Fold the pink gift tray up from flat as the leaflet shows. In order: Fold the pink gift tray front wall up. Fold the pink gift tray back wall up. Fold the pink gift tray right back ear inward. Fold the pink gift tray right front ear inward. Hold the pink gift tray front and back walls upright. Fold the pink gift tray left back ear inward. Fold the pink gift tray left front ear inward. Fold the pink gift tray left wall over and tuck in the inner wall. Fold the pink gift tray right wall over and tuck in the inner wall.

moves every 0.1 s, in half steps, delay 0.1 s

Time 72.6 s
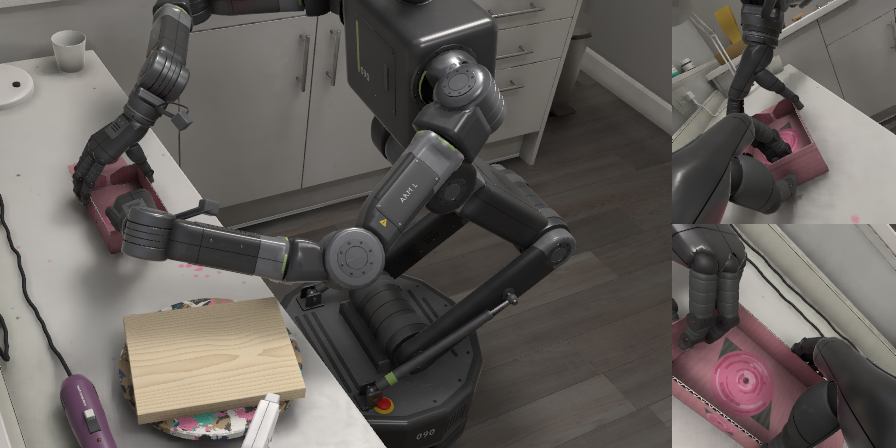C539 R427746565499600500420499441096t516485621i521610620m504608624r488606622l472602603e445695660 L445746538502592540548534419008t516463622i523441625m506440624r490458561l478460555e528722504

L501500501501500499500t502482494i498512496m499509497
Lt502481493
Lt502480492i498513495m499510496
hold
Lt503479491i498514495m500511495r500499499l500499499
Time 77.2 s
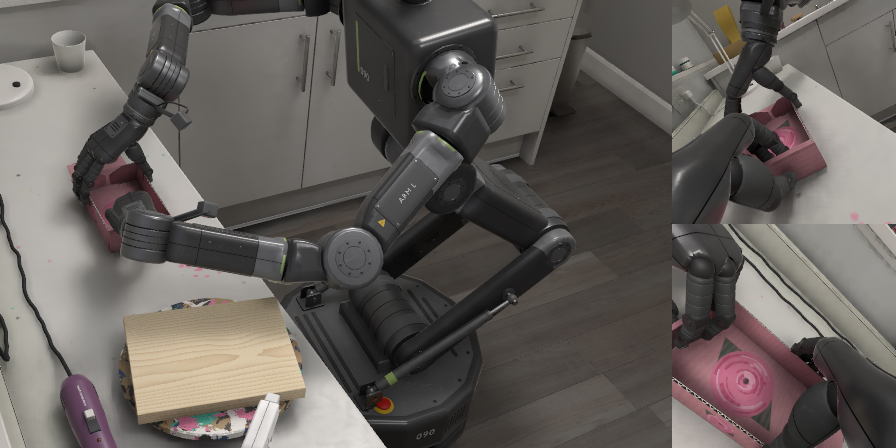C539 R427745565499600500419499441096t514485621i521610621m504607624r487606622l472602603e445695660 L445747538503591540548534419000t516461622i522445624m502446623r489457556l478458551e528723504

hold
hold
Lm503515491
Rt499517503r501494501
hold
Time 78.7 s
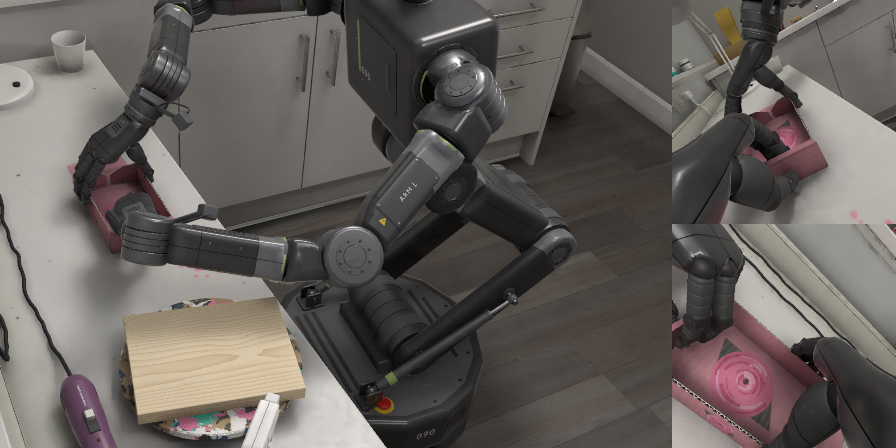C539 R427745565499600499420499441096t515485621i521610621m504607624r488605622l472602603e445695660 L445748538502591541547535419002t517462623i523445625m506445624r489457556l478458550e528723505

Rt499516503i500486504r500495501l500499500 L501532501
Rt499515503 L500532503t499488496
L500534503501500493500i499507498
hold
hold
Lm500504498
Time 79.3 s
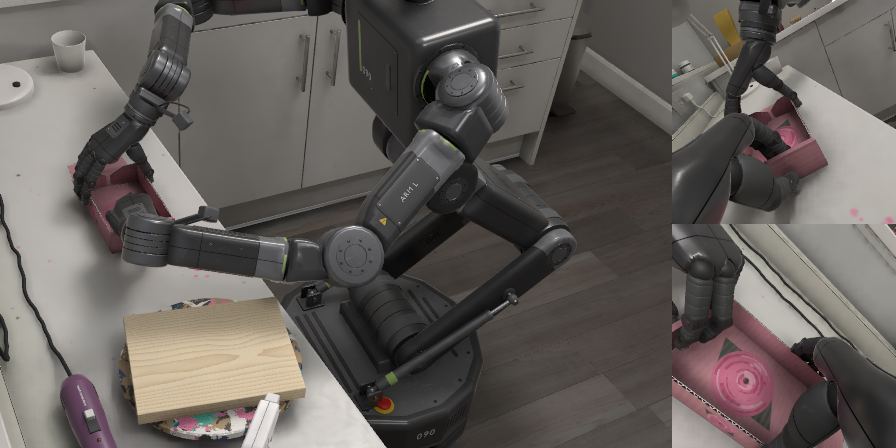C539 R427745565499600499420499441096t515485621i521610621m504608624r487606622l472602603e445695660 L445748538501591541546536419002t518461622i523445625m507445624r489457556l478458550e528723505

Li498506497
Lt499489496
hold
Lt499491497i499505498m499503498
L501520501501498493500t500497499i500502499m500501499
L504506501497498494500t500501500i500499500m500499500
L503494503489496497500t500501500i500499500m500499500
L503484506480494500500t500502500i500498500m500498500
L504480507473494502500t500502500i500498500m500498500e510482479
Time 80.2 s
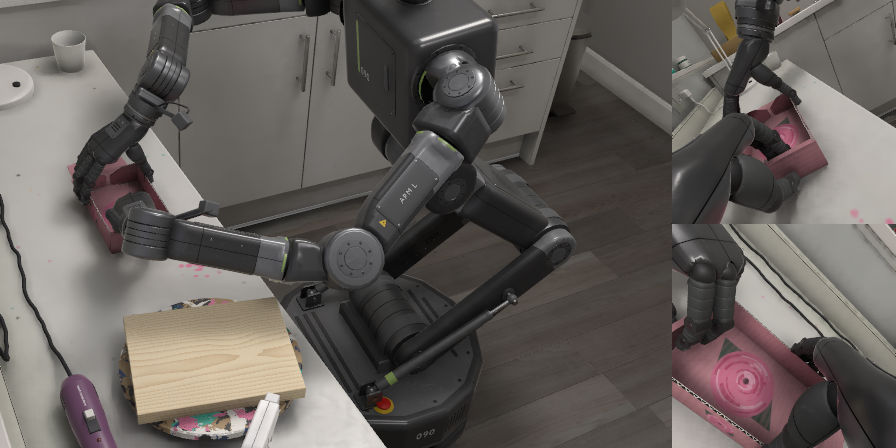C539 R427745565499600499420499440096t515485621i521610621m504607624r487606622l472602603e445695660 L445747538500594533548529417006t518464623i523443625m506443624r489457556l478458550e529722503

L504486507469494503500t499506500i500493500m500493500r500500502l500501501e504478482
L499494507472496503500t498514501i500487500m500487501r500501504l501503503
L494498509476498502500t498518501i500483500m500483501r500501503l500501504
L494502509479498502500t498519501i500482501m500482501r500502506l501501503
L492502509479498502500t499512501r500500504l501500505
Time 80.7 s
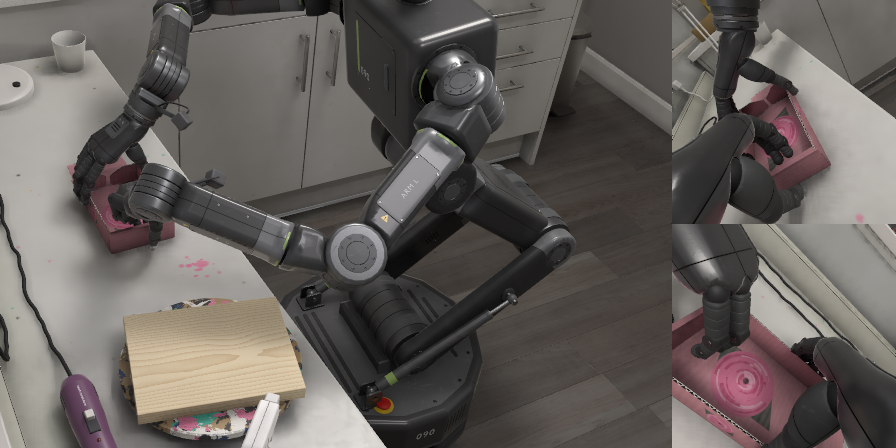C539 R427745565499600499420499440096t515485621i521610621m504607624r487606622l472602603e445695660 L444746539498599510551510414045t516483624i523423625m506424625r490459561l478460554e529718501

L486502514477500495500r500499503
L479502522476502488500m500498500r500500502l500500504
L481504523481500490500m500499500l500500502
L488506521
L495508511r500501501
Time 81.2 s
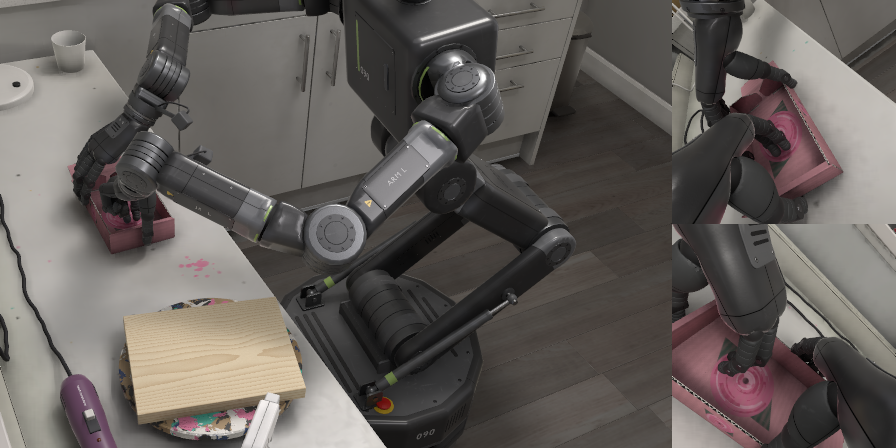C539 R427745565499600499420499440096t516485621i521610621m504607624r487606622l472602603e445695660 L440747543504600494551493414057t515489625i523417626m506418625r490459565l478461559e521714505

L499508504
L501510501r500501501
L501510501
L501510501t499498500i501499500
Rt497516503i500485504r501494501 Lt499497500
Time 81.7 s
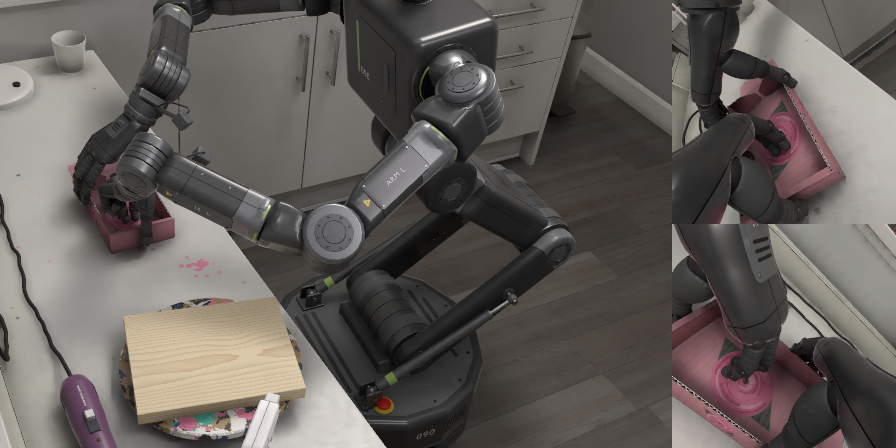C539 R427745565499600499420499441096t516485621i521610621m504607624r487606622l472602603e445695660 L440748543503600495551494414058t515491625i524418625m506417625r490460566l478461559e521715506

hold
Lt499496500
Li500498500
R504502501t499508502i500493503m500496501r500497501 Lt499495500
R504500501t501500500i500500501m500499500r500500501l500499500 Li500497500
R503496500t500499499i500500499m500501499r500501500l500501499 Lt499495499m500499500
R503494500t500498499i500500499m500501499r500501499l500502499 Lt499494499
R503490500t500498499i500500499m500502499r500502498l500502499
R503486500t500497498i500502498m500503498r500503498l500503498 Li500497500m499499501
R499476507500498500500t500493496i500509494m500510493r500508495l500510493
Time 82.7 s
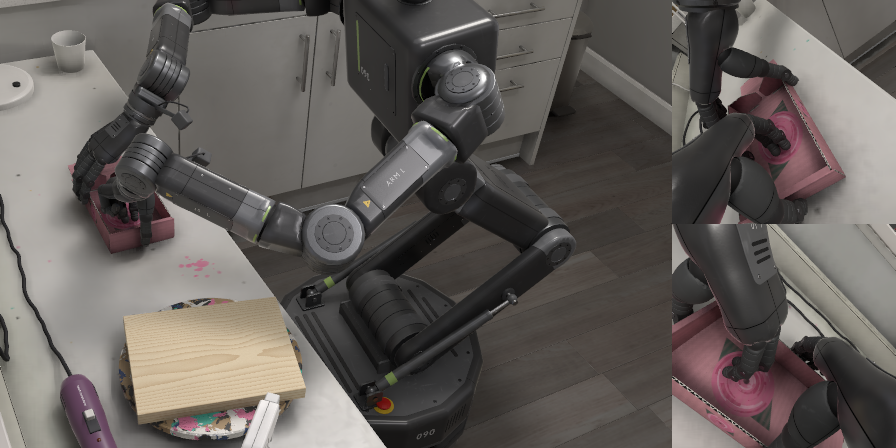C539 R427744565500600500420500441096t516482620i521613619m504610623r487608621l472604601e445694659 L440749543503600495551494414058t515490624i524417625m506416625r490460566l478461559e521715506

R490462519t500493496r500509494 Lt500495500
R481458531500488500500t499495497i500506497r500509494l500509494 Lm500501501
R474466541499474501500t499497498i500500501r500506496
R470480549499464501500
R468488550496460501500l500501499
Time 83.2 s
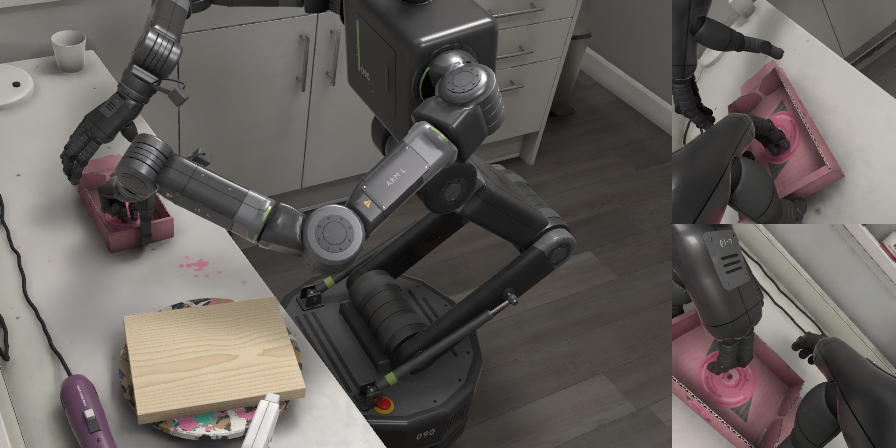C539 R423737572499600500428499431096t515474615i521621614m504620616r487620613l472617593e446690670 L439748543502600495551495414058t515489624i524417625m506416625r490460566l478461559e521715506

R467496551496458501500 Lt500495501i501499501m500501501
R467502551499460501500
R468506550499460501500 Lm500502501
R468510550499458501500e511500538 Lt501495500
R468518550499464501500 Lt501496500i500501500m500502500
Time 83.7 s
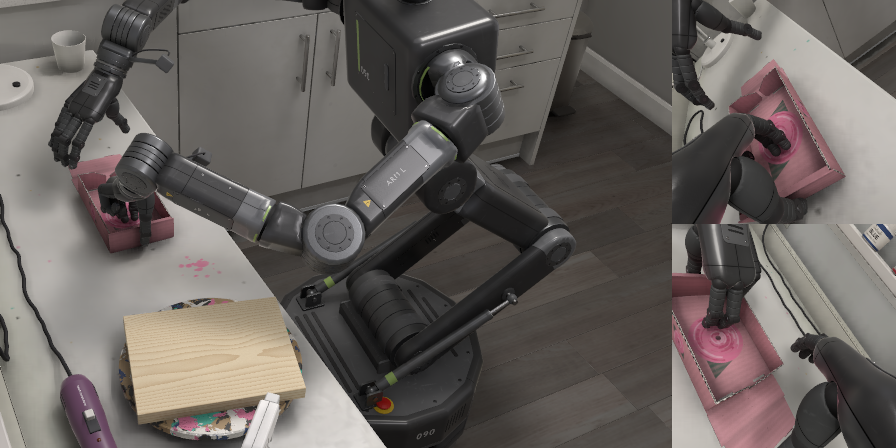C539 R414737585499600497458497409096t515474615i521620615m504620616r487621613l472617593e449690683 L439748543502600495551495414058t515490625i524417626m506416626r490460566l478461559e521715506

R470522549499474501500 Lt501492499i500503499m500504499r500499498l501500498
R479520536499484501500 Lt501488499i499506500m500506499r500500497
R490510519 Li499505500r500500497l501500497
Lt500491500i499504500m500501500r500500497
R503498500 Lt500494500i500503500m500498500r500500497l501500498
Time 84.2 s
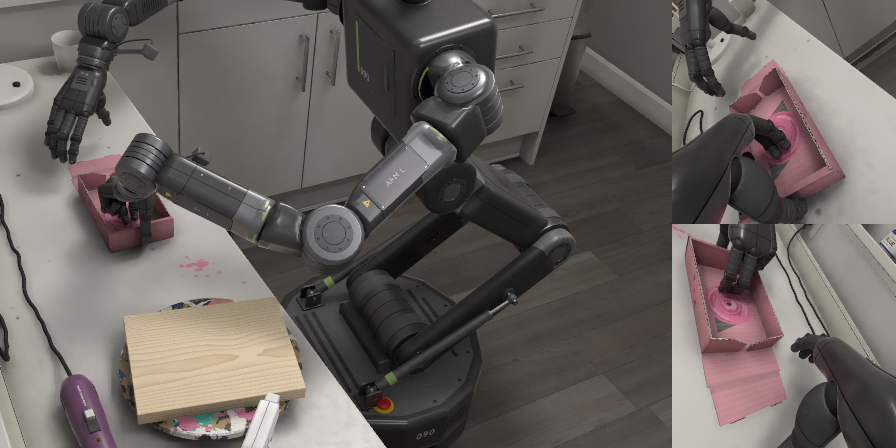C539 R408741593498600496474495404096t515474615i521620615m504620616r487621613l472617593e450692687 L439748543502600495551494414055t515489625i524417626m506422625r490460563l479461557e521715506

Lt501496500i500502500m500497500r500500497l500500498
Lt501497500r500499498l500499498
Rt500501501i499498502m500493502r500499501
Rt501505504i497494505m500464501r499482504l500493506 Li500501500r500499500l500499500
Rt502510506i496489507m501435482r501438494l502462514 Lr500499501l500500501
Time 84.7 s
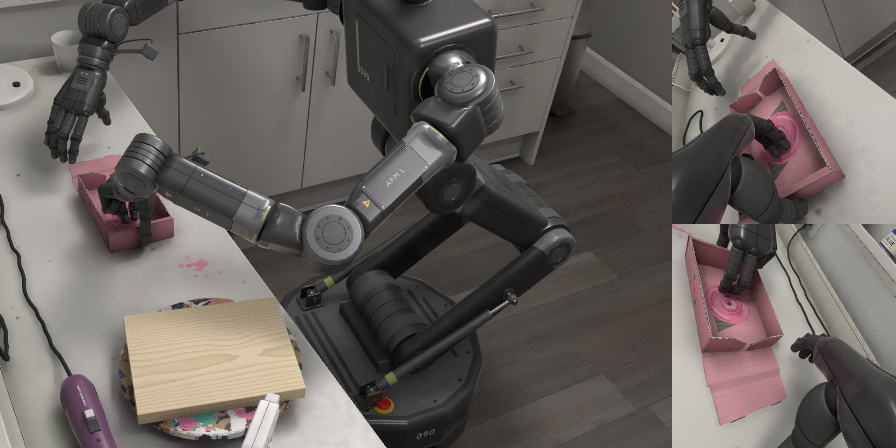C539 R409741593499600496474496404096t515474615i520619616m504614618r487619613l472616593e450692687 L439748544503600495551494414057t515490625i524417625m506419625r490459559l479460554e521715506

Rt503512506i496488506m502439462r502426467l506431496
Rt500509505m503465464r503448451l506435463
Rm501489480r501482466l504466457
Rt498502501m500498493l501494473
Rm500499494r500500498l501500491
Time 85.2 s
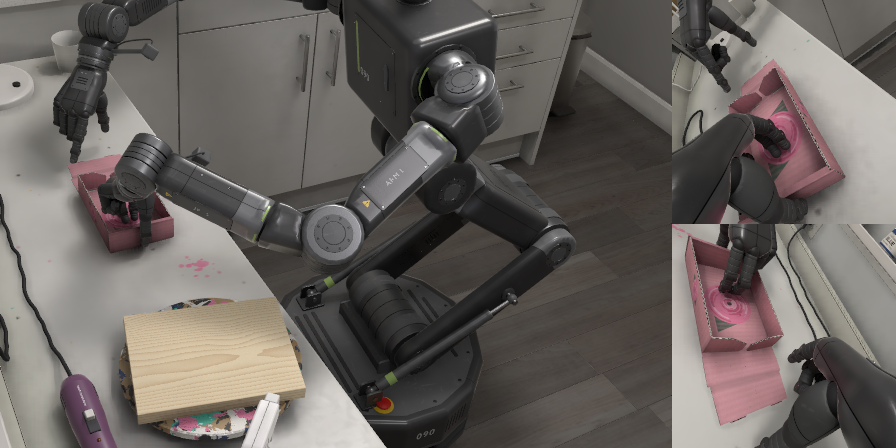C539 R409741593498600496473496404073t516487623i515606623m506544579r489540571l478538566e450692687 L439748544503600495551494414057t515490625i524417625m506419625r490459561l478460555e521715506

Rr501500498l500500496
Rr501500498 Lt500497499m500499500r500500501
Rr500500498 Lt500498499l501500501
Rr500500498 Lt500499500r500501502
Rr500500498 Ll500501502
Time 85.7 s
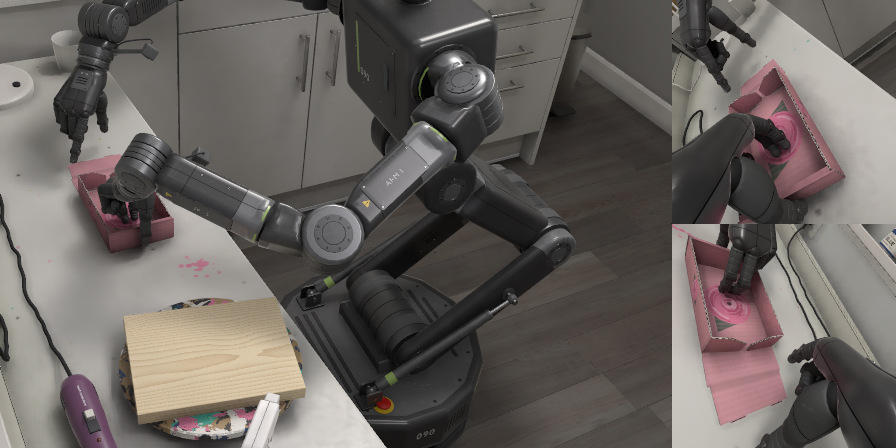C539 R409741593499600496473496404072t515488623i515606623m506543574r490540568l478539560e450692687 L439749544503600495551494414058t515491624i524417625m506418625r490459561l479460556e521715506

Li500500501m500499500
Rr500500499 Lr500500501
Lt500496500
Lt501494500i500501500m500502500r500499499l501499499
Lt501492500i500502500r500499497l501499498
Lm500502500l501499498
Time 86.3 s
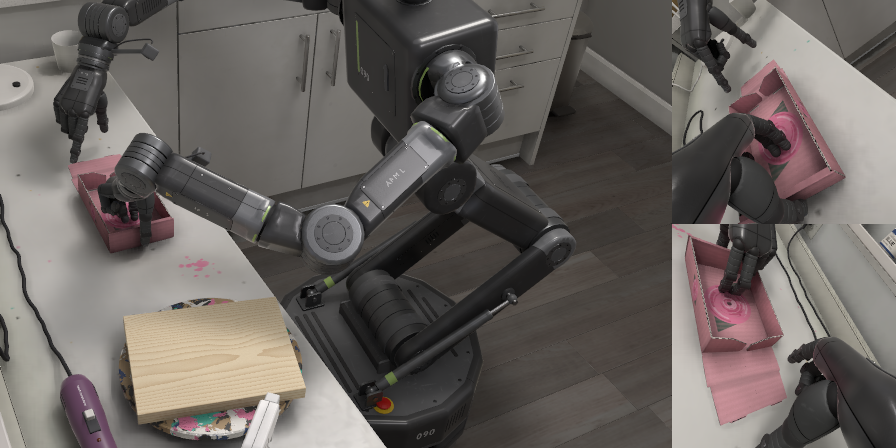C539 R409741593499600496474496404072t515488623i515606623m506543574r490540566l478539560e450692687 L439748544503600495551495414057t515490624i524418626m506419625r490459562l479460556e521715506

Li500503500r500500497l500500498
Lt500495500i500502500
Lt500496500r499500500
Lt500497500m500499500l500500501
Li500501500r500500502
Lt500497500r500500502l501500502
Lt500498500r500500502
Lr500500502
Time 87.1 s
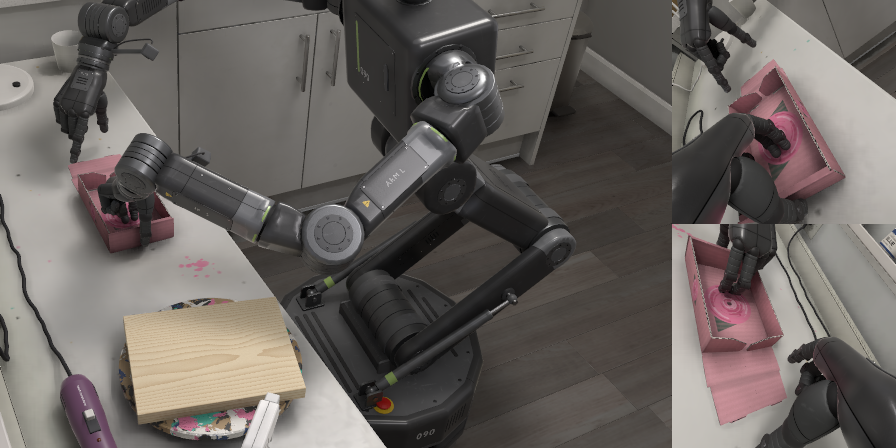C539 R409741593499600496474496404072t515488623i515606623m506543574r490540566l478539560e450692687 L439748544503600495551494414057t515491625i524417625m506419625r490459562l479460556e521715506

Ll500501501
R501502499t500505501i500488502 Ll500501501
R503510500t500510501i500483500 Lt500496500
R501518501t500512501i500484495
R501522501t500511499i500487487 Li500502500r500500499l500499499
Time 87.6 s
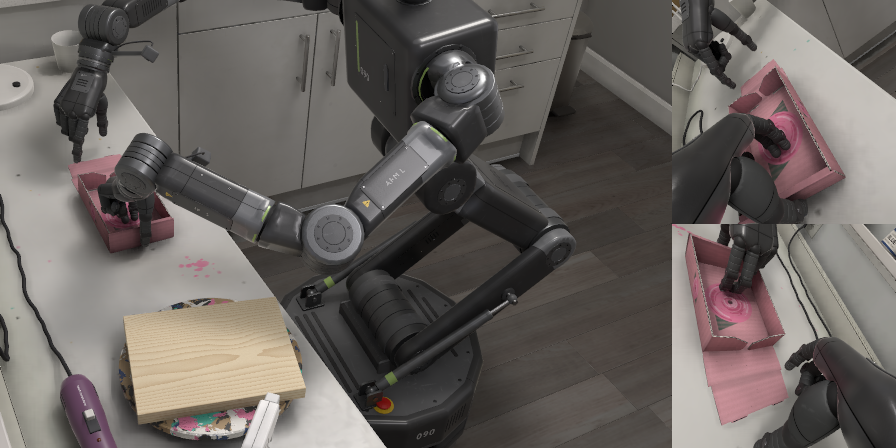C539 R409743593499600496474496404054t515498624i515589623m506543574r490540566l478539560e450693687 L439749544503600495551494414058t515491625i524417625m506419625r490459563l479461557e521715506

R501526499t500511494i501489485
R501530499t500512486i500496492
R501530499t500511484i500497495
R503526500t500504491
R503522500t500501498i500500499
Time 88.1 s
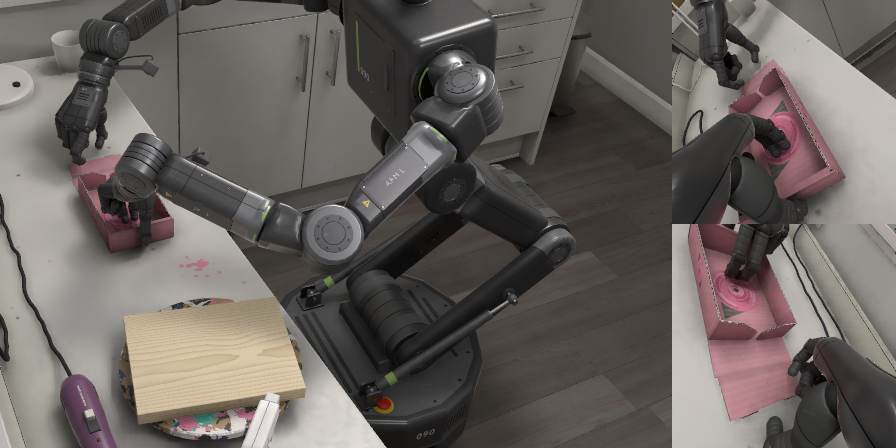C539 R409751593499600496474496404030t516515609i516577608m506543574r490540566l478539560e451697687 L439749544503600495551494414058t515491625i524417625m506419625r490459562l478460556e521715506

R501516499t500503499i500497499m500500499r500500499l501501499
R501510499t500502498i500500499m501500500l501500500
R503506500i500501500m500500501
R503504497i500501501m500500501
R507502490
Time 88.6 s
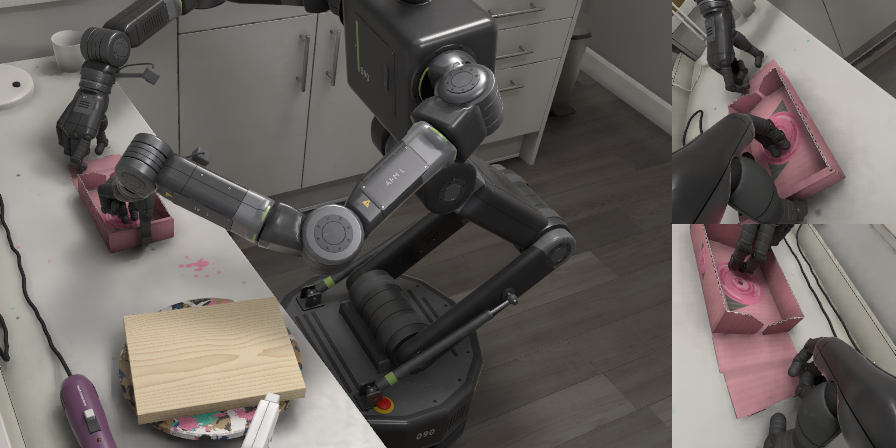C539 R409754593498600496473496404029t515517607i516577607m506543574r490540566l479539560e451698686 L439749544503600495551494414058t515491625i524417625m506419625r490459562l478460556e521715506

R511502486
R512502484e496496490
R510500487t501500499i500501500
R508500489
R508500489
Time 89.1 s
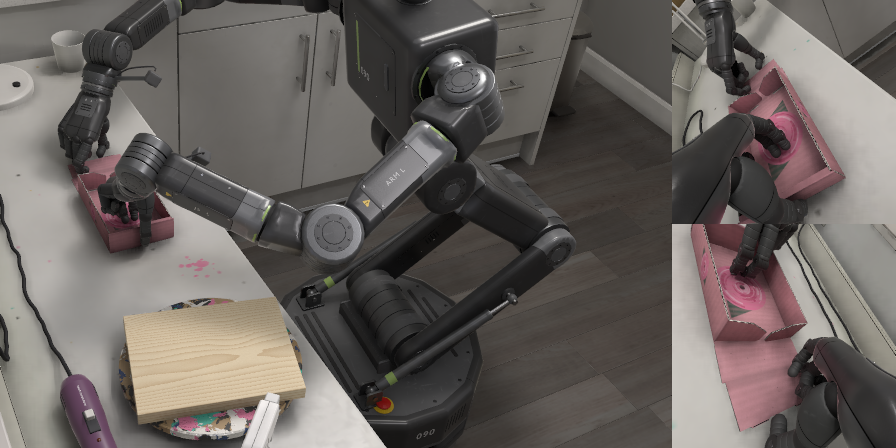C539 R410754591498600496473496404029t514516607i516577607m506543574r490540566l479539560e450697685 L439749544503600495551494414058t515491625i524418625m506419625r490459562l478460556e521715506

R508500489499500499500t503500499
Lt501494500
Rt504500499 Lm500501501r500500499l501500499
Rt505500499 Lt501493500
Ri499501500 Lm500501500r500500499
R507496493
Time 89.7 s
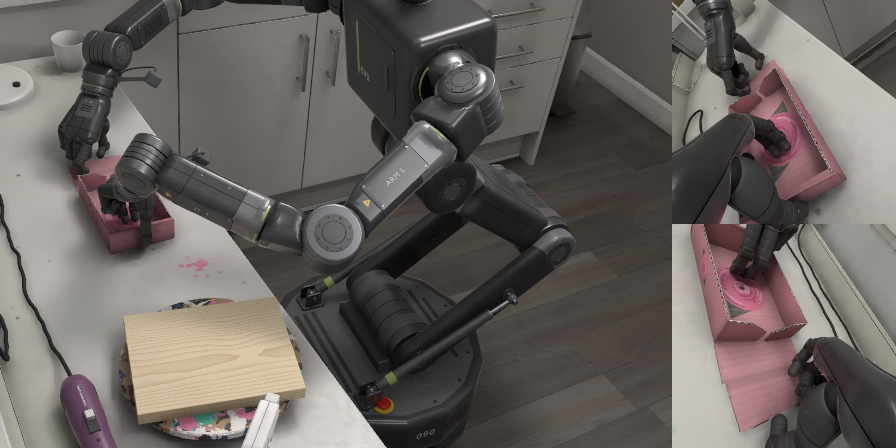C539 R410754590499600496474496404030t515516607i516578607m506543574r490540566l479539560e450697685 L439749543503600495551494414058t515493624i524420625m506420625r490459561l479460555e521715506

R508492491t505500499 Lt500494500
R508486489 Lm500499500
R508482489t505501499i500499500 Lt500494500i500499501r500500501l500500501
R508480489
R510478487 Lt501491500i500499500m500500501
R511478483 Lm500501500r500500499l500500499
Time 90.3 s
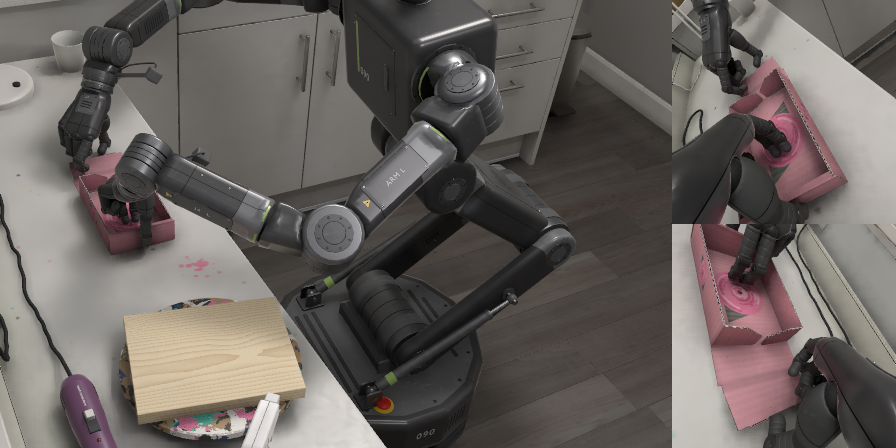C539 R411751590499600496474496404030t516516607i516577607m506543574r490540566l479539560e450697685 L439748543503600495551494414059t514494624i524421625m506419625r490459562l479460556e521715506

R514478480
R515480476 Lt501490500r500499498l500500498
R517482474
R517490474 Lm500501500
R515496476 Lt501489500r500500499
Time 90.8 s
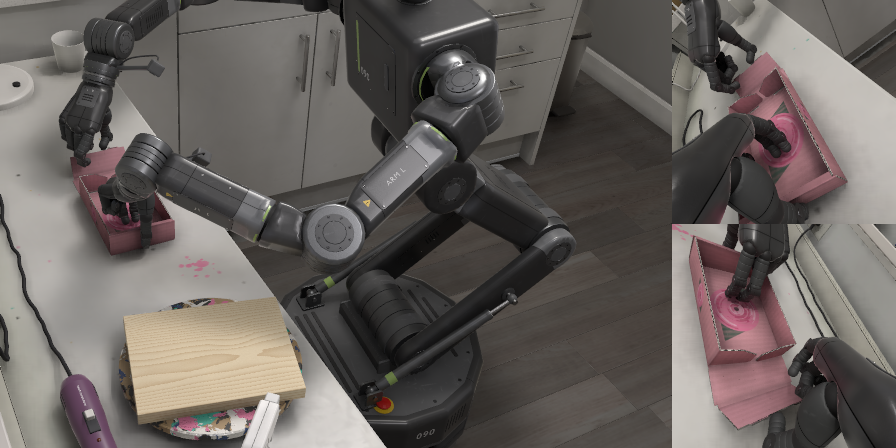C539 R413745585499600496474496404028t517517606i516577607m506543574r490540566l479539560e449694682 L440749543503600495551494414059t514494624i524421625m506419625r490458560l478460554e521715506

R511502483 Li500500501l501499499
hold
R504506499t500499500
Rt499498500 Lt501492500i500499500
Lt501493500m500499500l500500501
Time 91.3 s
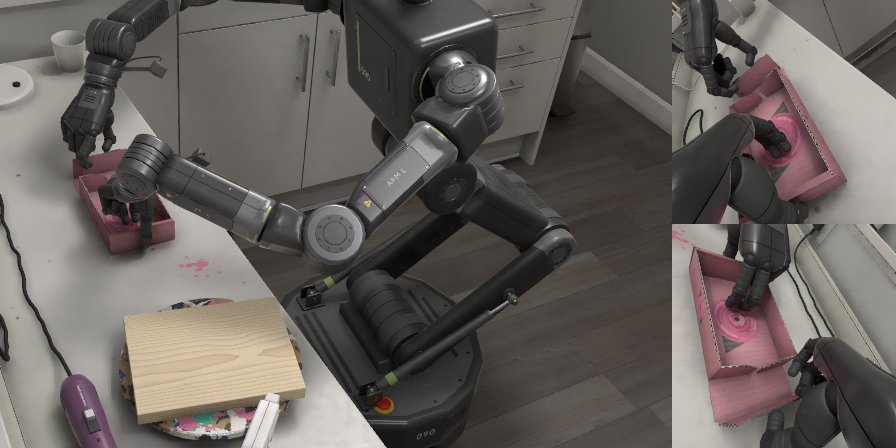C539 R414744583499600496474496404027t519518606i516577607m506543574r490540566l479539560e448694681 L440749543503600495551494414058t514493624i524421625m506420625r490458559l479459553e521715506

R500506506499504499500t498498500 Lt501494500i500498500r500500501l500501502
R493504516497512494500 Lr500501502
R490502524494522492500t499498500 Lt501493500
R491498527491528489500 Lt501492500i500499500
R489492528491530489500t499499500
